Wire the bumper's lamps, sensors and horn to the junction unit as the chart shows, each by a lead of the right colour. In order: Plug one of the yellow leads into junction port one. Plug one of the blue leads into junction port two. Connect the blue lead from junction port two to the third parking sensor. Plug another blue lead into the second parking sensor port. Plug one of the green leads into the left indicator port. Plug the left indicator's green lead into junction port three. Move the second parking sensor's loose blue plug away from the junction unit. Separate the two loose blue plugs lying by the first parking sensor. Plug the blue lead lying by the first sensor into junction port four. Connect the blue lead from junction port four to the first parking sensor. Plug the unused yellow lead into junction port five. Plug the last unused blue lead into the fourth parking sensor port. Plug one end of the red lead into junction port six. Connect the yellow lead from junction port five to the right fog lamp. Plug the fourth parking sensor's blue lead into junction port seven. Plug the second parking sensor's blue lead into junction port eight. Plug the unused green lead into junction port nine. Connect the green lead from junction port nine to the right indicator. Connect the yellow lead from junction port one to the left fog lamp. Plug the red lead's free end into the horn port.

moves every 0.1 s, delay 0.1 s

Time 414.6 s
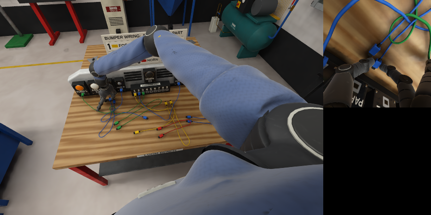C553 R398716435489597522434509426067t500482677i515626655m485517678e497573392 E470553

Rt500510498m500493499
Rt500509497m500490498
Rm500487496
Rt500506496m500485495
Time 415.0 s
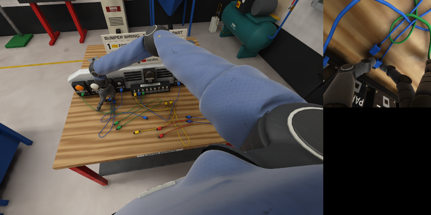C553 R397715435489597522434509426064t500485677i515626655m485517679e497573393 E470553

Rt500505496m500484494
Rt500504495
hold
Rt500507496m500487494
R501497499
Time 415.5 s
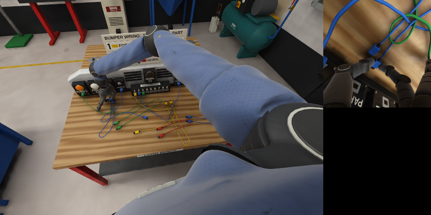C553 R398716435489597522434509426066t500482675i515626655m485514678e497573392 E470553

R500489499
R500480498
R499474498
R499475498
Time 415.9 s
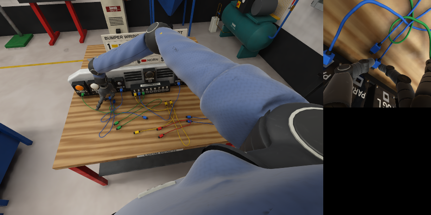C553 R398711435489597522434509426066t500482675i515626655m485514678e499571393 E470553

R500484499
R500494499
hold
hold
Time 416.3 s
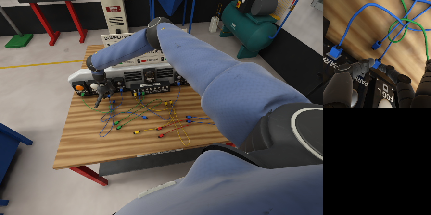C553 R398706435489597522434509426066t500482675i515626655m485514678e500567395 E470553

R500498499
hold
hold
hold
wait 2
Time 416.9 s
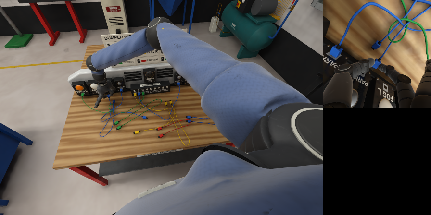C553 R398706435489597522434509426066t500482675i515626655m485514678e500567395 E470553

hold
hold
R496500496500495500500
R492502494500489500500
R490504492500485500500
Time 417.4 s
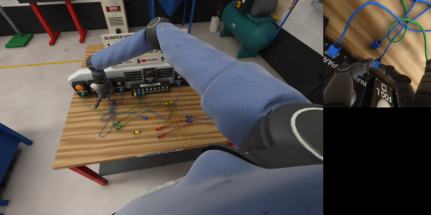C553 R396706434488597521437509423066t500482675i515626655m485514678e500567394 E470553

R489504492500484500500e490500496
R489504492500484500500
R488504492500484500500
R489505492500484500500
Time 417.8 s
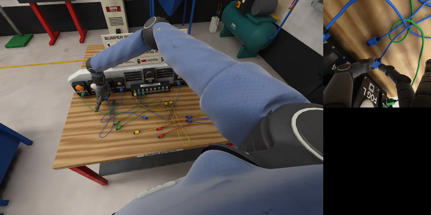C553 R392709431484597518457509410066t500482675i515626655m485514678e497566393 E470553

R490504492500484500500
R489504492500484501500
R489504492501484501500
R489504492500486500500
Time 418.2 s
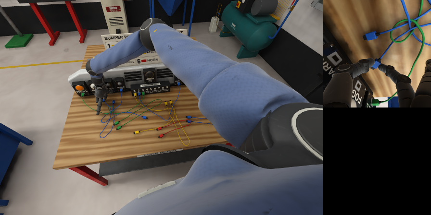C553 R387712429480597513480509402066t500482675i515626655m485514678e494567392 E470553

R490503492500488500500
R490502493500489500500
R491502494500490500500
R493504494500494500500
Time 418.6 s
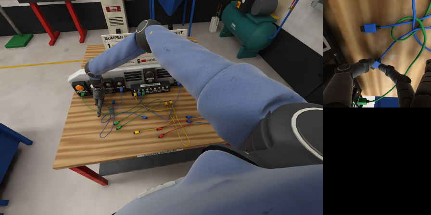C553 R383713426478597509498509400066t500482675i515626655m485514678e490567390 E470553

R497506497501497501500
R499503498
R500500499500500500500
hold
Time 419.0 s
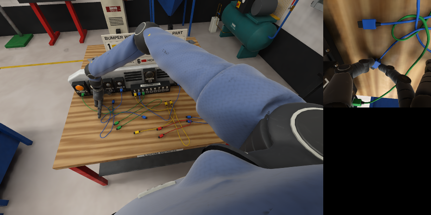C553 R381716425477597509503510400066t500482675i515626655m485514678e489569389 E470553

hold
hold
Rt500495500m500509500
Rt500491500m500507499
Rt500488499m500507498
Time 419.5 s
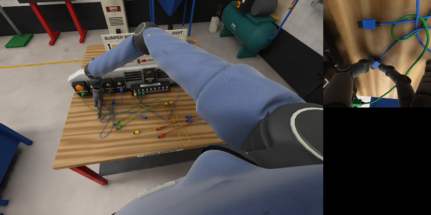C553 R381716425477597509502509400067t500481675i515626655m485515678e488569389 E470553

Rt500494500m500507500
Rt500501501m500504501
Rm500501501
Rt500504501m500499501
